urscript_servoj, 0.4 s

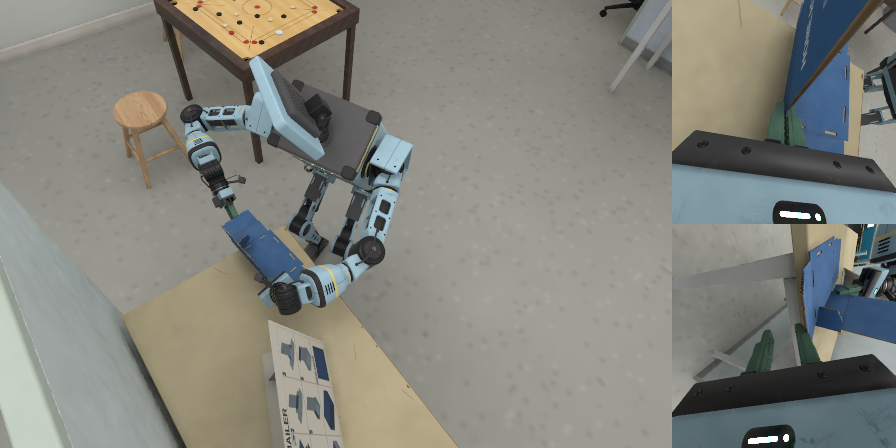R joints 70 72 -42 135 82 -37 77, 458 -170 851, 43 75 -50, 16 48 86, 31. L joints 116 18 -66 50 -64 98 -67, 614 74 879, -36 -63 -69, -93 32 19, 3. Torso joints 280. Base. Camera 1119 544 2251, -50 -23 -83, -48 88 4
servoj([1.2141, 1.2577, -0.7256, 2.3639, 1.4278, -0.6469, 1.3486]) # right
rq_move(184) # right
servoj([2.0250, 0.3066, -1.1460, 0.8755, -1.1175, 1.7114, -1.1736]) # left
rq_move(249) # left
set_torso([0.280])
set_base([0.000, 0.000, 0.0000])

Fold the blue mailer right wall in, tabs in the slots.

servoj([1.4502, 1.1220, -0.7293, 2.3714, 1.4001, -1.0219, 1.5214]) # right
rq_move(175) # right
servoj([2.0246, 0.3069, -1.1463, 0.8774, -1.1184, 1.7100, -1.1731]) # left
rq_move(255) # left
